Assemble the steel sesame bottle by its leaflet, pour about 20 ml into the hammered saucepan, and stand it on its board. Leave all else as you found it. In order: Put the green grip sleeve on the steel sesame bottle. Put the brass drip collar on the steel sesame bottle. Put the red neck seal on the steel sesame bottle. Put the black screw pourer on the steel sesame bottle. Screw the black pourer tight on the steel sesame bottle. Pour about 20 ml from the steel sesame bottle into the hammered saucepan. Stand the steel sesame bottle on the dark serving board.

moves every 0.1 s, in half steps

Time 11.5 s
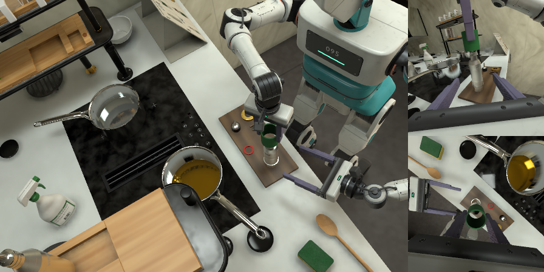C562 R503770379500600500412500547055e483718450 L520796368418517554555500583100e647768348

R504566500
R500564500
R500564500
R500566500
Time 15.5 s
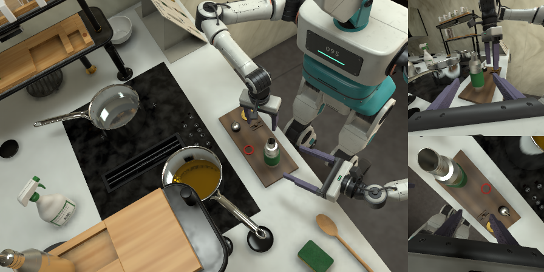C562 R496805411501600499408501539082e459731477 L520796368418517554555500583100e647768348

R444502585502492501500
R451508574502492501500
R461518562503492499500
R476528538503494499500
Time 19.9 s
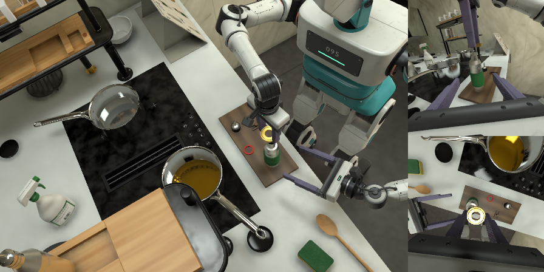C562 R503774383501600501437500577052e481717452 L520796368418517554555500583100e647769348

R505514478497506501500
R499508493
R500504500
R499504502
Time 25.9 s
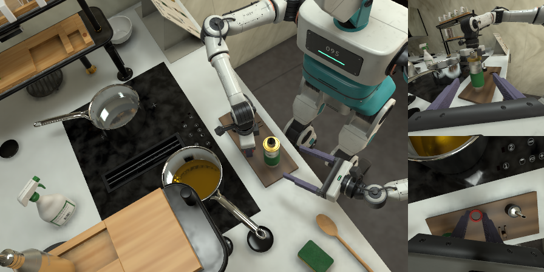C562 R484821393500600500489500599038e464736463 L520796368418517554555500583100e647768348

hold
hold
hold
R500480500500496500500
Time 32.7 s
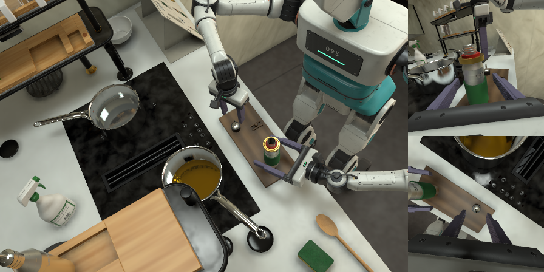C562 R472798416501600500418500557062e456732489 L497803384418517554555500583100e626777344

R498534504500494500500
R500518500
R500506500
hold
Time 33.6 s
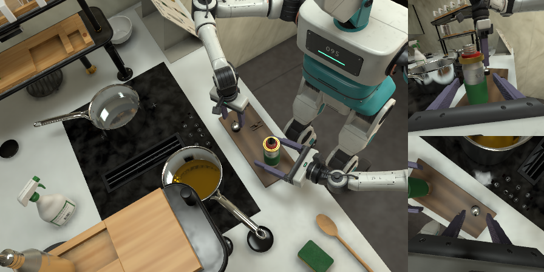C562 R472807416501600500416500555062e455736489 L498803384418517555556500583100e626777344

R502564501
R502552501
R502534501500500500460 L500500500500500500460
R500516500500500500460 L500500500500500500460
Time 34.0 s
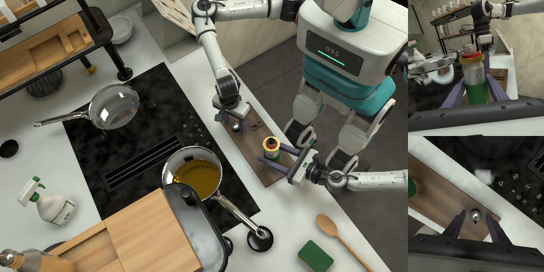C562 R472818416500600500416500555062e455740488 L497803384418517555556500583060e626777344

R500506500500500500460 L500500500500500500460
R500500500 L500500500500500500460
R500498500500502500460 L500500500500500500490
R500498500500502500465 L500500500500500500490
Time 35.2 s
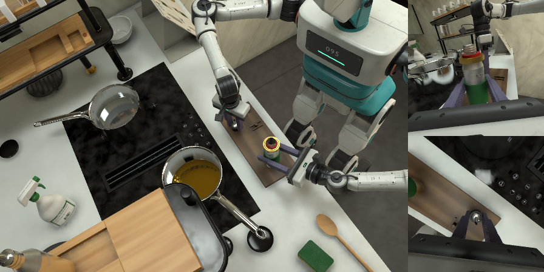C562 R472816416501600500416500554035e455740488 L498803384418517555556500583055e626777344

R509436489500484500500
R521424477500482500500
R533422460500480500500
R543428449500480500500e525460443
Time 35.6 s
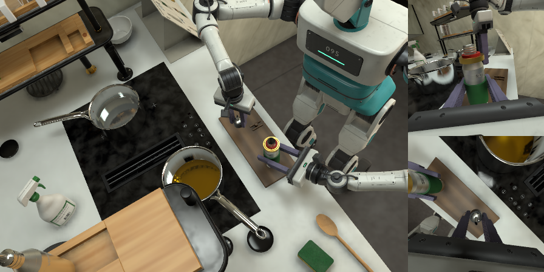C562 R478800410501600500409501541035e457733484 L497803384418517555556500583055e626777344

R547434444500480500500
R547434444500480500500
R547434444500480500500
R547434444500480500500
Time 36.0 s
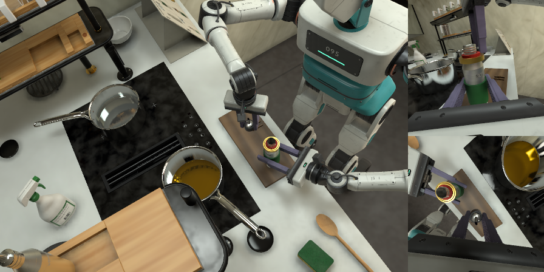C562 R487787399501600501404500529035e464726470 L497803384418517555556500583055e626777344

R547434444500480500500
R546438446498482499500
R548452443497482501500
R548470443499482502500
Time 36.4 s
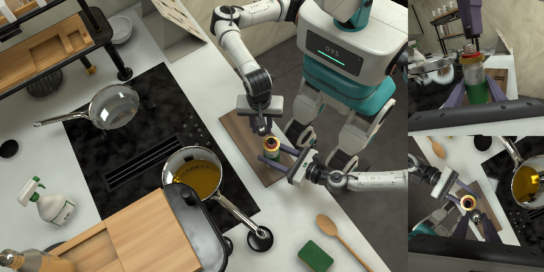C562 R499773385500600501401500512035e475721456 L497803384418517555556500583055e626777344

R538494454500484500500e544494456
R527512470498488499500
R513514486
hold
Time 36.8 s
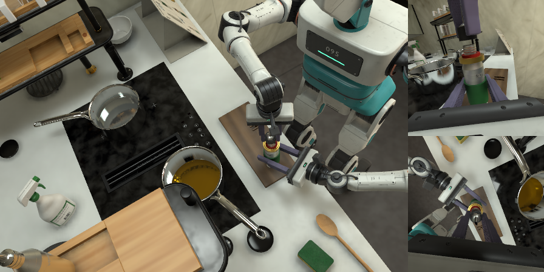C562 R504774379500600500400500505035e482721450 L497803384418517555556500583055e626777344

R500504500
R500504500
R500504500
hold
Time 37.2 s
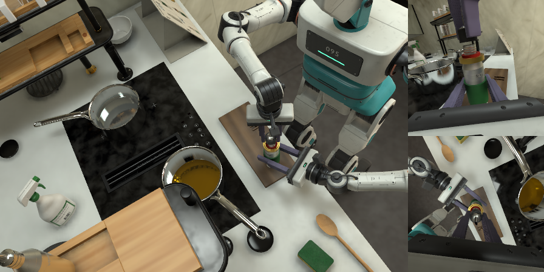C562 R504775379500600500400500505035e481721450 L497803384418517555556500583055e626777344

R498502499
hold
R500500500
hold
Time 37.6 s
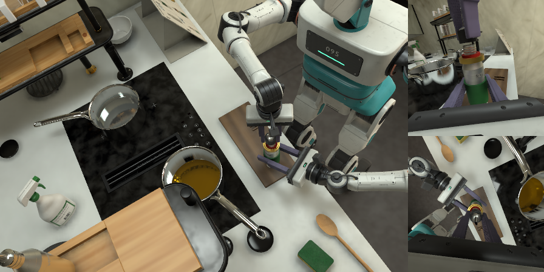C562 R504775379500600500400500506035e481721450 L497803384418517555556500583055e626777344

hold
hold
R502502501
R504502500
R503502499
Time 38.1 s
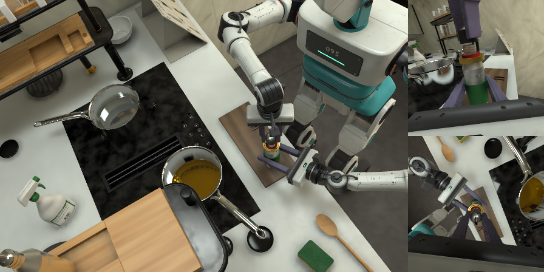C562 R504775379500600500400500506035e481721450 L497803384418517555556500583055e626777344

R503502499
R500506500
R500508500
R500508500
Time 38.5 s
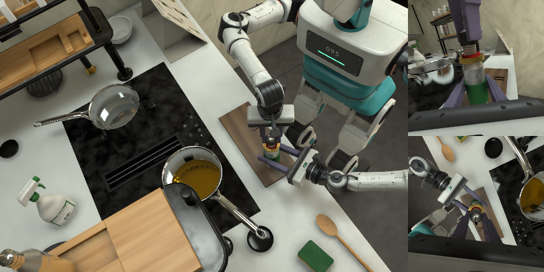C562 R504776379500600500400500506035e481722449 L497803384418517555556500583055e626777344

R500508500
hold
hold
hold
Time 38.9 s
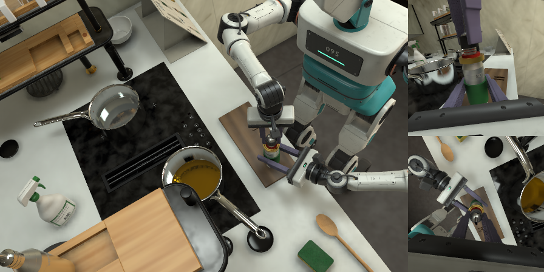C562 R504778379500600500400500506035e481722449 L497803384418517555556500583055e626777344

hold
hold
R500506500
R500512500500504500500
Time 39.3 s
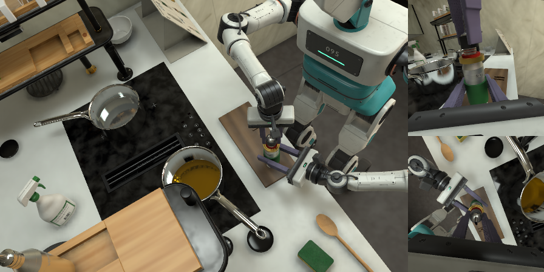C562 R504778379500600500400500506035e481722449 L498803384418517555556500583055e626777344

R500510500500528500500
R502506501500554500500
R502506501500578500500
R502506501501592498500
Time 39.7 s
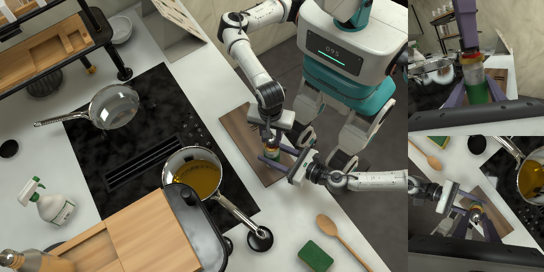C562 R504779379500600500409500541035e481721450 L498803384418517555556500583055e626777344

R502506501501600498500e506484505
R502506501500602500500
R502506501500600500500
R502506501501600498500
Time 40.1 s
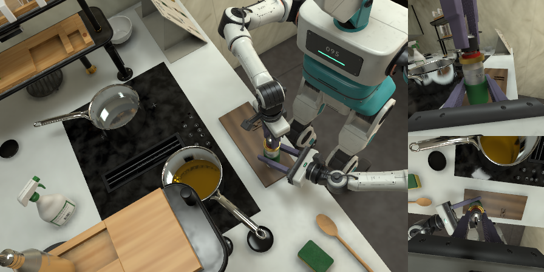C562 R504779379500600500462500592035e482718451 L498803384418517555556501583055e626777344

R500506500501602498500
R502506501500602500500e511478505
R502506501500602500500
R502506501500600500500
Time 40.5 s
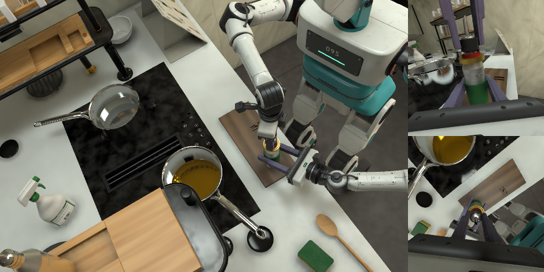C562 R505779379500600499537501593035e484714452 L498803384418517555556501583055e626777344

R502506501500600500500
R502506501500602500500
R502506501500602500500e517480501
R500506500502600501500
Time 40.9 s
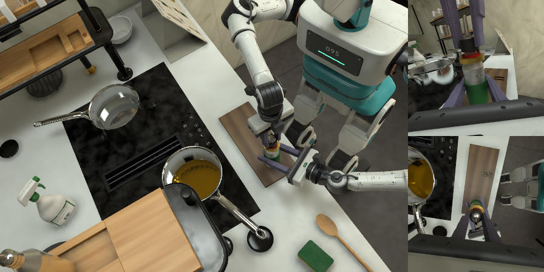C562 R505779379500600499591501542035e487710452 L498803384418517555556500583055e626777344

R500506500502600501500
R502506501500602500500e519480502
R502506501500602500500
R502506501502602501500
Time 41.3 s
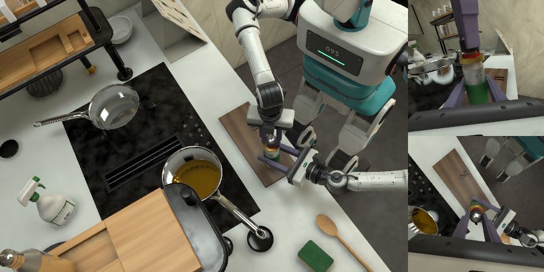C562 R505779379500600499595500468035e491706453 L498803384418517555556500583055e626777344

R502508501502600501500e524480500
R502508501500600500500e526480501
R502508501500602500500e527482499
R502508501503602499500e514494498
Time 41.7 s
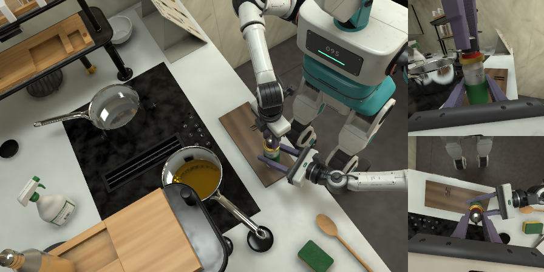C562 R505779379499600500554500416035e496702453 L498803384418517555556500583055e626777344

R502508501503600499500e505498498
R502508501500596500500e501500498
R502506501500578500500e498502499
R502506501501556498521e492508499
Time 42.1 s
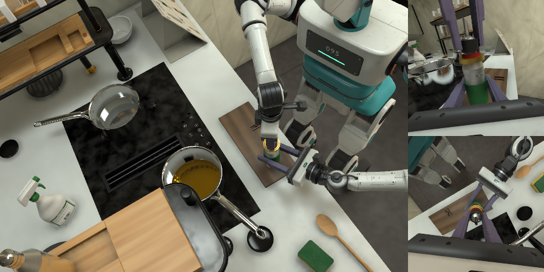C562 R505779379499600500479500402035e497701453 L498803384418517555556500583055e626777344

R502506501501530498500
R502506501501512498500
hold
R500502500500500500500
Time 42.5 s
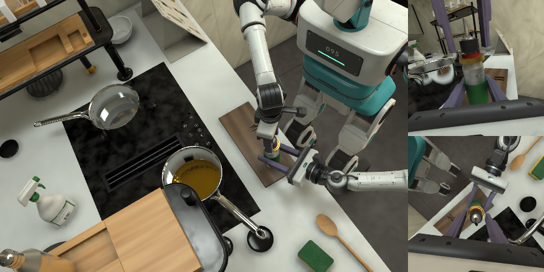C562 R505780379500600500466500406056e496702453 L498803384418517555556500583055e626777344

hold
hold
R500500500500474500500
R500500500500444500500
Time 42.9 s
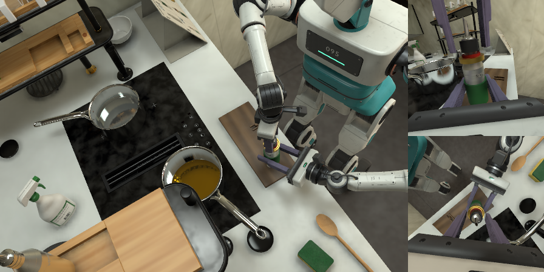C562 R505780379500600500469500405056e496702453 L498803384418517555556500583055e626777344

R500500500500422500500
R500500500500408500500
R500500500500402500500
R500500500500400500500
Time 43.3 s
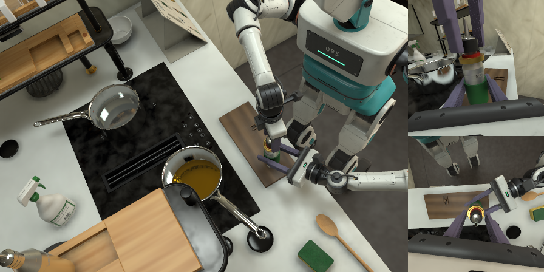C562 R505780379500600500539500408056e491706453 L498803384418517555556500583055e626777344

R500502500500400500500
R500500500500400500500
R500500500500400500500
R500500500500402500500e488514497
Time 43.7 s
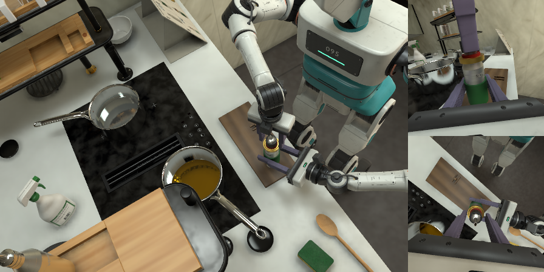C562 R505780379499600500592501461056e486711452 L498803384418517555556500583055e626777344

R500500500500402500500
R500500500500400500500
R500502500501400498500
R500502500501402498500
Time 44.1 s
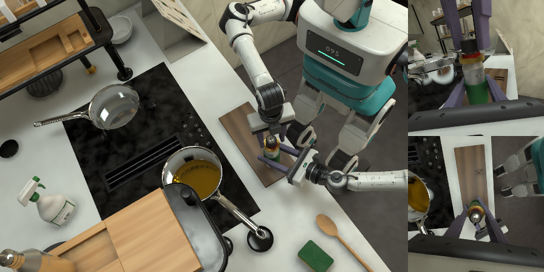C562 R505780379500600500594500535056e484715451 L498803384418517555556500583055e626777344

R500500500500402500500
R500500500500400500500e495512498
R500500500500400500500
R501500498500400500500
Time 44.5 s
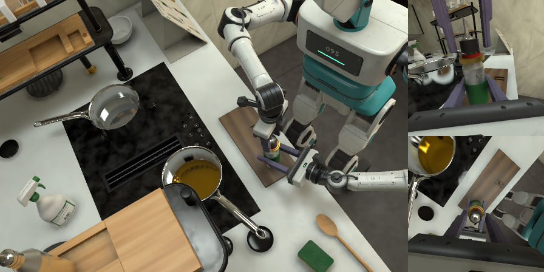C562 R505780379500600500544500590056e482719450 L498803384418517555556500583055e626777344

R500502500500402500500
R500500500500402500500
R500500500500400500500
R500500500500404500500e497510497
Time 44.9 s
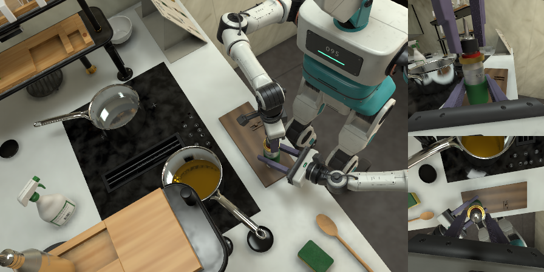C562 R505780379500600500470500595056e480723449 L498803384418517555556500583055e626777344

R500500500500424500500
R500500500500448500460
R500500500500472500460
R500500500500492500460
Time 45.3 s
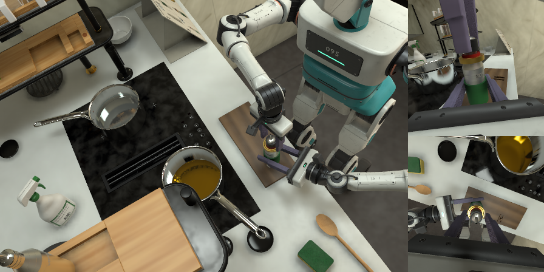C562 R505780379501600500434501575056e480724449 L498803384418517555556500583055e626777344

hold
R500500500500502500460
R500500500500502500490
R500500500500500500490
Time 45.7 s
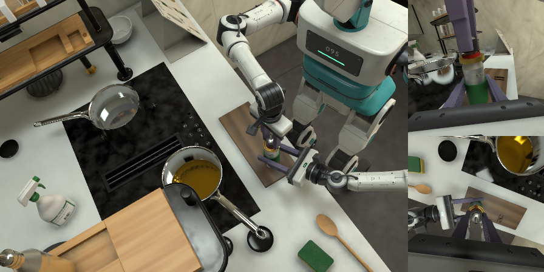C562 R504780379501600500434500575035e480724449 L498803384418517555556500583055e626777344

R500500500500500500490
hold
hold
hold
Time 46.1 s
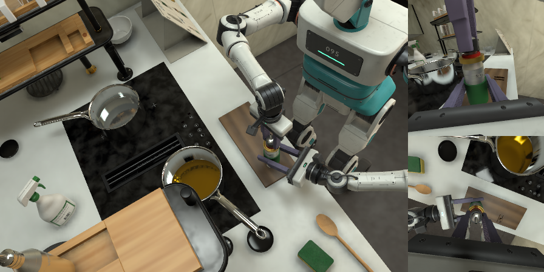C562 R504780379501600500434501575035e480724449 L498803384418517555556500583055e626777344

hold
R500500500500528500500
R500500500500556500500
R500500500500578500500
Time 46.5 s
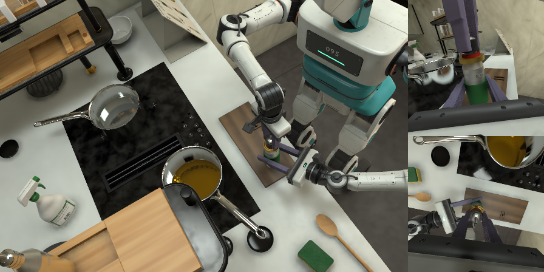C562 R504780379501600500451501587035e480723449 L498803384418517555556500583055e626777344

R500502500500592500500
R500502500500598500500e509478504
R500502500502598501500
R499502502500598500500
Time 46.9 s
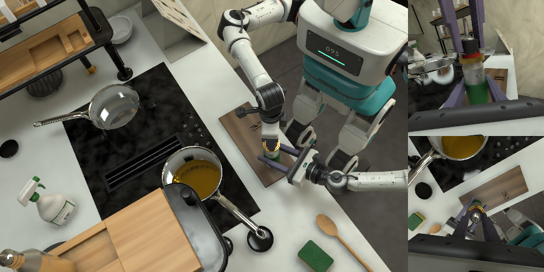C562 R505780379500600500521500598035e482719450 L498803384418517555556500583055e626777344

R499502502500598500500
R499502502501598498500
R501502503503600499500
R501502503502600501500
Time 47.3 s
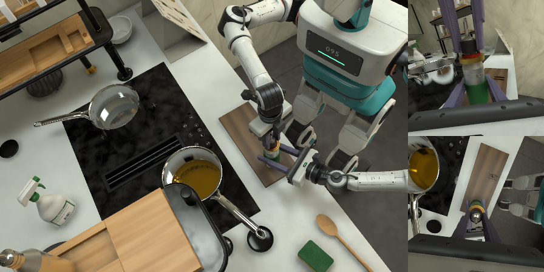C562 R505781379500600499582501557035e483717451 L498803384418517555556500583055e626777344

R501502503502598501500e514480504
R501502503501598498500
R501502503501598498500
R504502502503598499500
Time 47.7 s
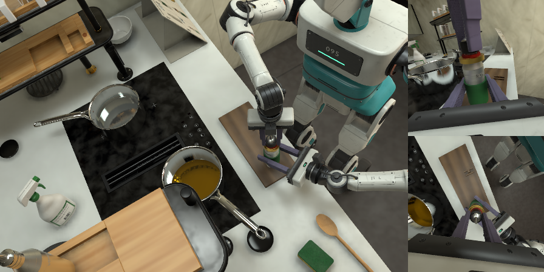C562 R505781379500600499599500486035e485712452 L498803384418517555556501583055e626777344

R504502502503600499500
R504502502501600498500e519478502
R503502503501598498500
R504502502501598498500
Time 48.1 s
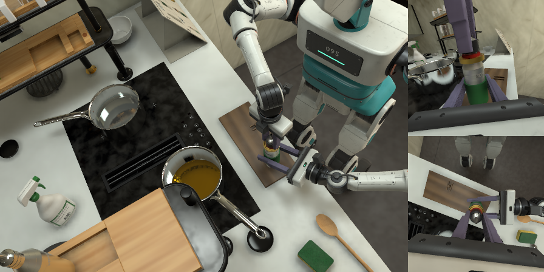C562 R504781379499600500562500421035e489708453 L498803384418517555556501583055e626777344

R504502502501598498500
R504502502501598498500
R504502502501594498500
R504502500501576498500
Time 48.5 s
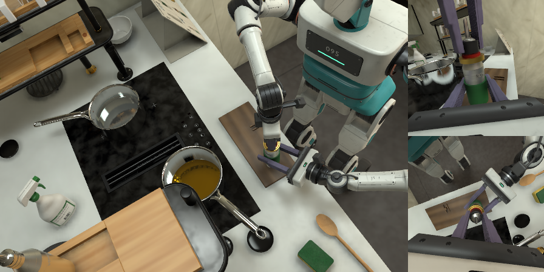C562 R504781379500600500493500400035e493704453 L498803384418517555556501583055e626777344

R503502499500554500521e519488497
R503502499501528498500
R503502499501508498500
hold
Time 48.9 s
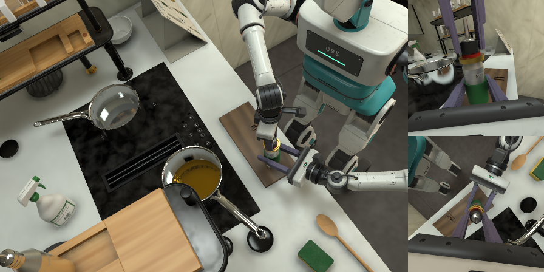C562 R504781379500600501468501405048e495703453 L498803384418517555556500583055e626777344

R503500499500500500500
hold
hold
hold
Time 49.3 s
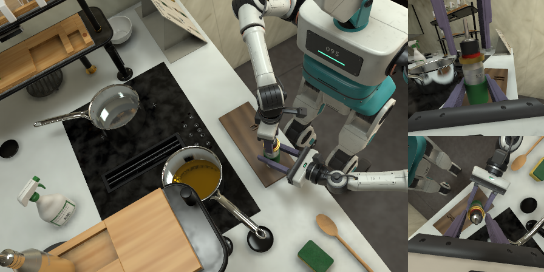C562 R505781379500600501467501405056e495703453 L498803384418517555556500583055e626777344

R500500500500472500500
R500500500500444500500
R497500501500422500500
R499500502500406500500
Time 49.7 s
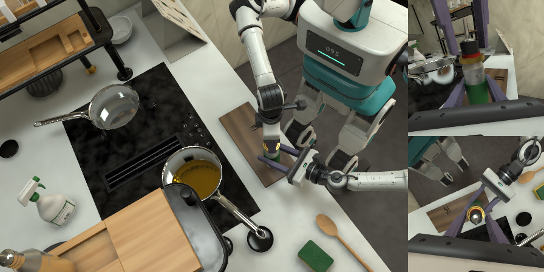C562 R505781379500600501504501400056e492705453 L498803384418517555556500583055e626777344

R500500500500400500500
R500502500500400500500e483516499
R498500499498400499500
R500500500500400500500
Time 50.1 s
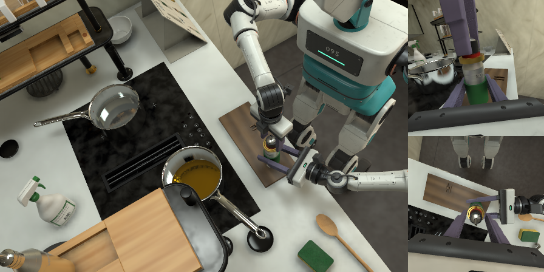C562 R505781379500600500572500431056e488709452 L498803384418517555556500583055e626777344

R500500500500400500500
R501500498500400500500
R500502500500400500500
R500500500500400500500e490514498
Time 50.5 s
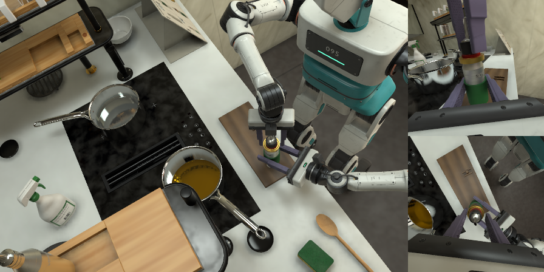C562 R505781379499600500600501500056e484714451 L498803384418517555556500583055e626777344

R500500500501400498500
R500500500501400498500
R500502500500400500500
R500500500500400500500
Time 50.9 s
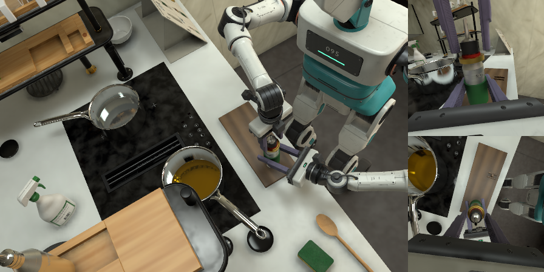C562 R505781379500600500572500570056e482718451 L498803384418517555556500583055e626777344

R500500500500400500500
R500500500500400500500e495512498
R499500502500400500500
R500500500500400500500
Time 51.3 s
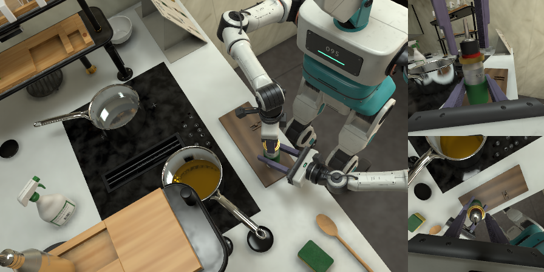C562 R505781379500600500504500600056e481721450 L498803384418517555556500583055e626777344

R500500500500400500500
R500500500500404500500
R500502500500424500500
R500500500500448500460
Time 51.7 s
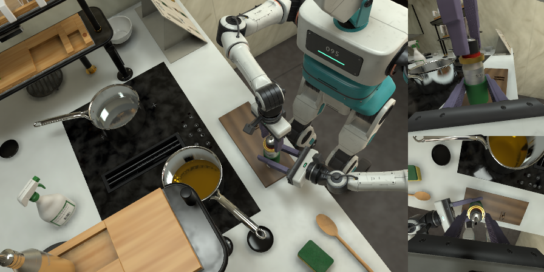C562 R504781379501600500439501579056e479725449 L498803384418517555556500583055e626777344

R500500500500472500460
R500500500500492500460
hold
R502500501500502500461
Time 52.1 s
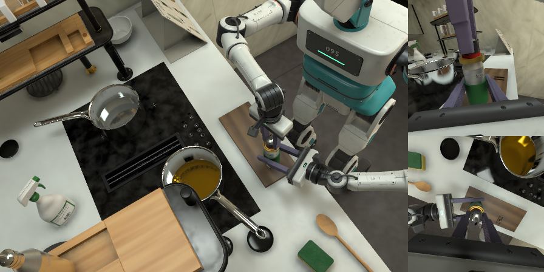C562 R504781379501600500430500571035e479725449 L498803384418517555556500583055e626777344

hold
hold
hold
hold
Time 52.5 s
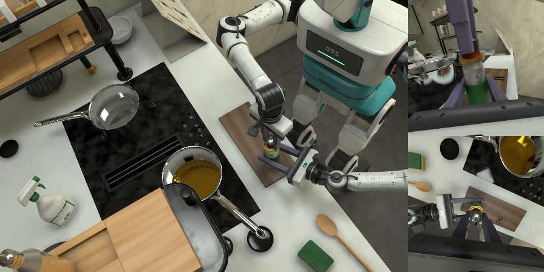C562 R504781379500600500430500572035e479725449 L498803384418517555556500583055e626777344

hold
Re504492500
hold
hold
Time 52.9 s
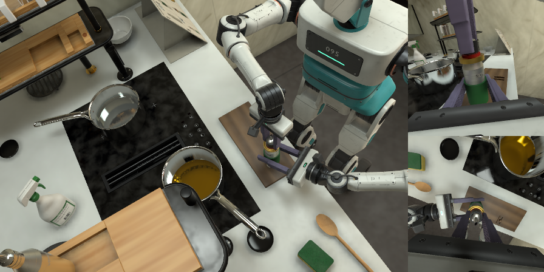C562 R504781379500600500430500572035e480724449 L498803384418517555556500583055e626777344

R502500501
R502500501500504500500
R502500501500526500500
R500500500501554498500
